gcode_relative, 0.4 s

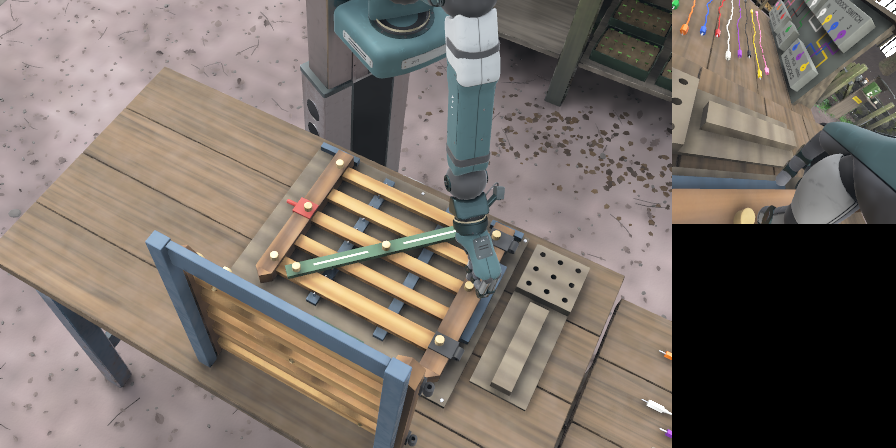R 571 -158 100, 1 -10 -100, 98 -20 3, 15, tips 15 26 124, 15 68 126, 7 43 74. Base. Camera 982 -746 1397, -45 28 -85, 54 84 0

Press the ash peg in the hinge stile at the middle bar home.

G91 G1 X2.7 Y-2.0 Z-4.5 A4.9 B0.6 C-6.4 S15.2
